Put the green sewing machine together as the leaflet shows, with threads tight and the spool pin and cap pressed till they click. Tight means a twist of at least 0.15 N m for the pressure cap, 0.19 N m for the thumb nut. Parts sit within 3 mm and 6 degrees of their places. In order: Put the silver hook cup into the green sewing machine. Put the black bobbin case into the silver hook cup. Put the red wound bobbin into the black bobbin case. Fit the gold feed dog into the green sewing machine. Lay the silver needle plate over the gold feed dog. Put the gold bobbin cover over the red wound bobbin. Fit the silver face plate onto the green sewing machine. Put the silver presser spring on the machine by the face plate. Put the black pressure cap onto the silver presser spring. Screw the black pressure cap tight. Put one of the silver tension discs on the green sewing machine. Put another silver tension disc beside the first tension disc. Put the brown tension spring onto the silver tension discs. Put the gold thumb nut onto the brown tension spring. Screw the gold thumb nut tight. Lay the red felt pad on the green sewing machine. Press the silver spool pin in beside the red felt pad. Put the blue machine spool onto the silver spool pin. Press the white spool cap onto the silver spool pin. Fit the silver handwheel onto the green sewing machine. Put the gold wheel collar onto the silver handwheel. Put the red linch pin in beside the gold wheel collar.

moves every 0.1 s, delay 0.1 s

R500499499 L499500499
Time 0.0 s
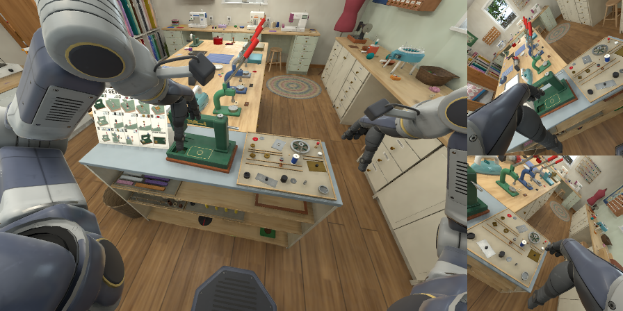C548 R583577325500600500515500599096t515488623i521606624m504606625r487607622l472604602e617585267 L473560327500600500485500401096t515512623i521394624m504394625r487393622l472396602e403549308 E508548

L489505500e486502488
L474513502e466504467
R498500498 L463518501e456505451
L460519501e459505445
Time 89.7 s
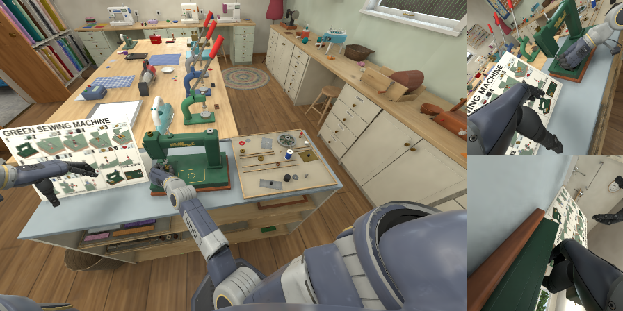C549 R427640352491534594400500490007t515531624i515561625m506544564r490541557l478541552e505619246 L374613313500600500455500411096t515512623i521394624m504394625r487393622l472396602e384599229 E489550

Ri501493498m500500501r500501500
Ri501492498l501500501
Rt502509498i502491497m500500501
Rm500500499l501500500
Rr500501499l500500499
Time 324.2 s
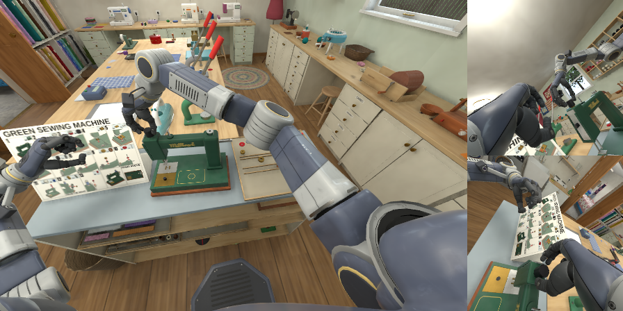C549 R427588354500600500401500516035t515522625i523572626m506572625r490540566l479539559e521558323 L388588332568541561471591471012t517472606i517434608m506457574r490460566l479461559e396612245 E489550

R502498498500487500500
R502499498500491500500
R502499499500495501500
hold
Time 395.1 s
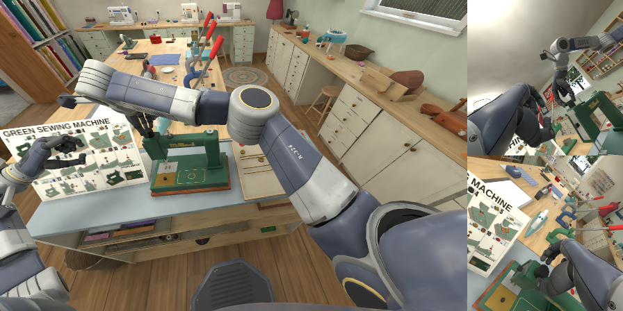C549 R426588355500600500473500596035t515521624i524572625m506572625r490540566l478539559e512547317 L388589332568541561471591471012t517472606i517434608m506457574r490460566l479461559e396613245 E489550

R501499499500482500500e513501507
R501499499500482500500
R501499498500482500500
R501499498500483501500
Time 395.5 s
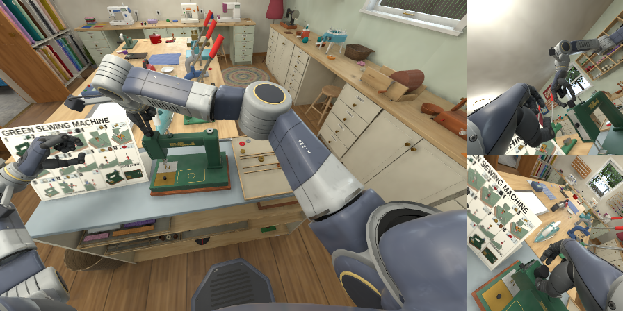C549 R426587355501600500450500587035t515521624i524572625m506572625r490540566l478539559e517547320 L388588332568541561471591471012t517472606i517434608m506457574r490460566l479461559e396612245 E489550

R501500498500483501500
R502500498500482500500
R502500498499482500500
R501499498499482500500
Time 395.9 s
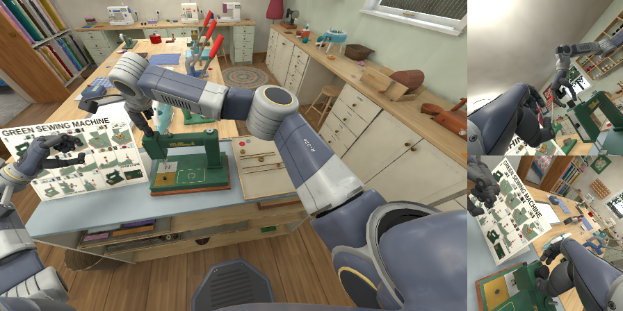C549 R426588354500600500426500568035t515521624i524572625m506572625r490540566l478539559e522551323 L388588332568541561471591471012t517472606i517434608m506457574r490460566l479461559e395612245 E489550

R502499499500482500500e504505502
R502499498500482501500e504504502
R502499498500483501500
R502499498500483500500
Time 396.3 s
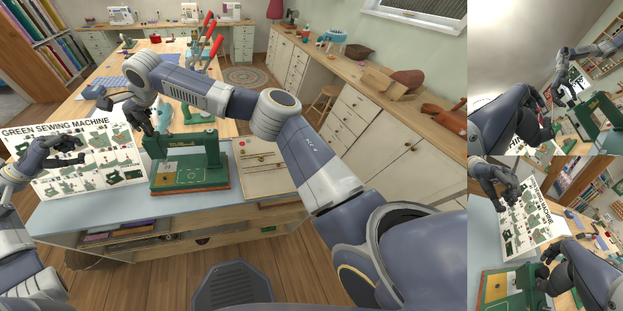C549 R426587354500600500412500548035t515521624i524572625m506572625r490540566l478539559e524552324 L388588332568541561471591471012t517472606i517434608m506457574r490460566l479461559e396612245 E489550

R503499498500482500500
R502500498500482500500
R502500499500482500500
R502500498500482500500
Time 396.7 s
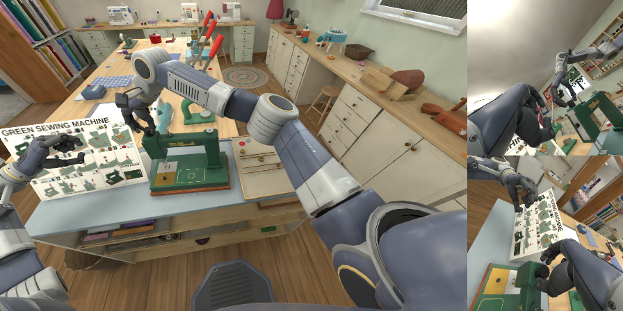C549 R426587354500600500402500520035t515521624i524572625m506572625r490540566l478539559e522555323 L388587332568541561471591471012t517472606i517434608m506457574r490460566l479461559e395612245 E489550

R502499498500482500500
R503499499500485500500
R502499499500488500500
R502499499501493500500
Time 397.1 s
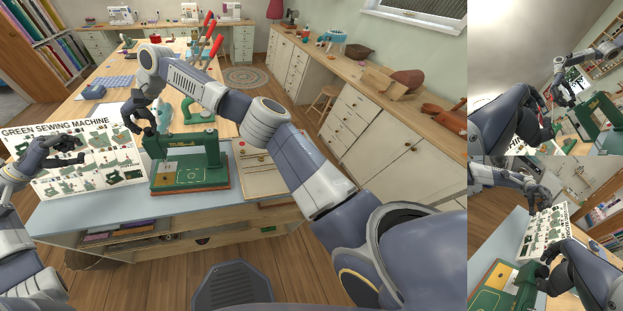C549 R427587354500600500400500499035t515521624i524572625m506572625r490540566l478539559e519556322 L388588332568541561471591471012t517472606i517434608m506457574r490460566l479461559e395612245 E489550

R502499498
hold
R502500499500500500500
hold
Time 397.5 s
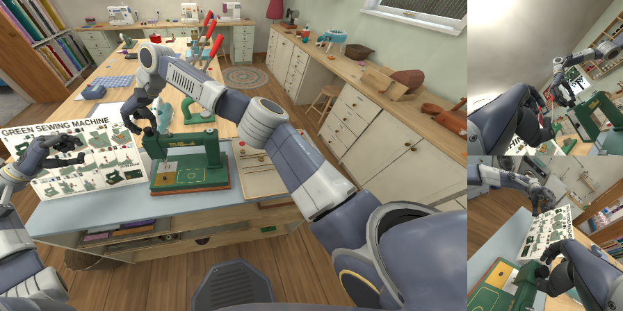C549 R427587354500600500400500494035t515521624i524572625m506572625r490540566l478539559e517556321 L388587332568541561471591471012t517472606i517434608m506457574r490460566l479461559e395612245 E489550

Ri500499500
Rt500504500i500495500m500495500
hold
Rt500504500i500495500m500495500
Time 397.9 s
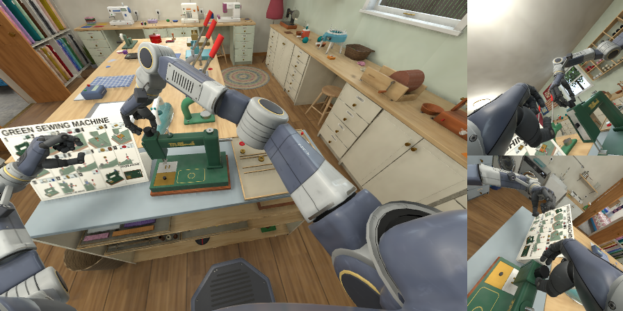C549 R427587354500600500400500494031t515523624i524569625m506570625r490540566l478539559e517556321 L388588332568541561471591471012t517472606i517434608m506457574r490460566l479461559e396612245 E489550

Rt500499500i500495500m500495500
Ri500495500m500495500
Ri500495500m500495500
Ri500495500m500495500
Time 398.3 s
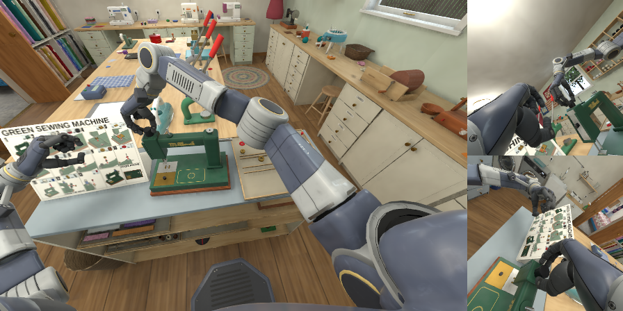C549 R427587354500600500400500494025t515523624i524562625m506563625r490540566l478539559e517556321 L388588332568541561471591471012t517472606i517434608m506457574r490460566l479461559e395612245 E489550

Ri500495500m501500500
Ri500495500m500501500
Ri500494500
Rt500506499i499497499m500496499
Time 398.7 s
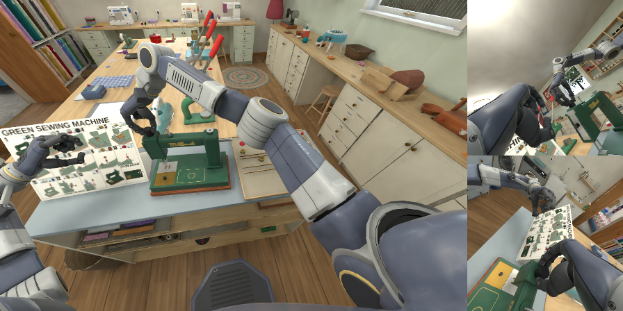C549 R427587354500600500400500494023t515523624i524558626m506563626r490540566l478539559e517556321 L388588332568541561471591471012t517472606i517434608m506457574r490460566l479461559e396612245 E489550

Rt501513497i498495497m500493497r500500498l501500498
Rt501514497i498494497m500492497r500500497
Rt501515497i499493497m499492497l501501497
Rt501518495i499491496m499490496r500500497
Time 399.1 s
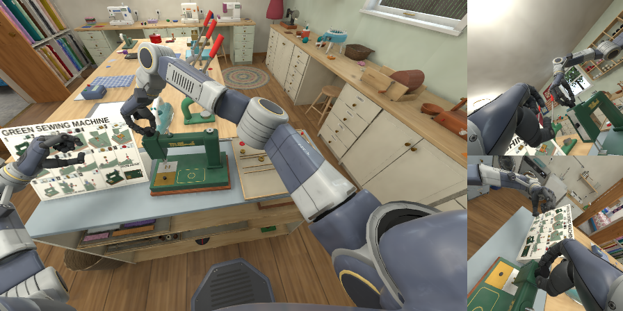C549 R427588354500600500400500494019t515525624i524557625m507562625r490540563l479539557e517556321 L388588332568541561471591471012t517472606i517434608m506457574r490460566l479461559e396612245 E489550

R502498499500502500500t501518495r500500497l500500498
R502498499500506500500t501519495i498490497m500489496l500500498
R501498499500511501500i498491497r500500497l500500498e508499504
R501499499500515501500m499488495l500501498e510497505
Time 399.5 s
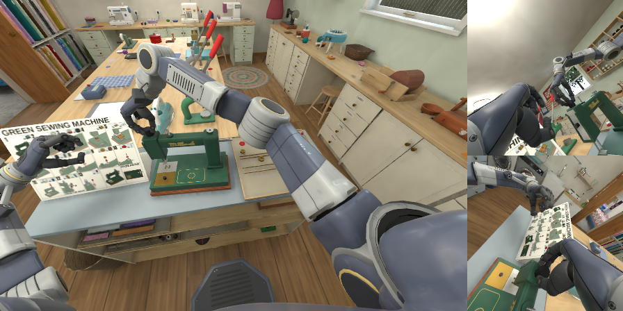C549 R427587354501600500400501501018t515526624i524556625m507562625r490540560l479540555e518556321 L388588332568541561471591471012t517472606i517434608m506457574r490460566l479461559e396612245 E489550

R501499500500517501500t502521494r500501497l500501498
R501498500500518500500t502519495l500501498
R501498500500518500500l500501498
R500499499500518500500r499501498
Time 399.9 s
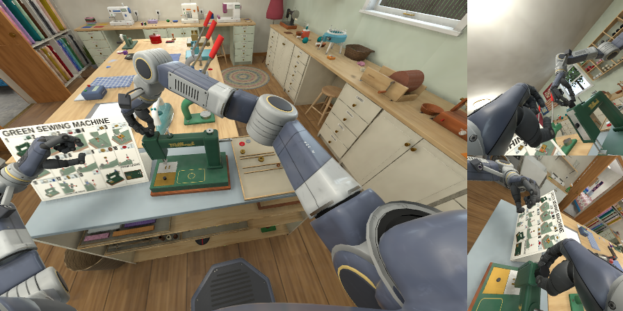C549 R426588354500600500403500526018t515526624i524555625m506562625r491541557l479541552e523555323 L388588332568541561471591471012t517472606i517434608m506457574r490460566l479461559e396613245 E489550

R501499500500518500500
R501499500500518500500
R500499500500518500500
R500499500500518500500e494490497
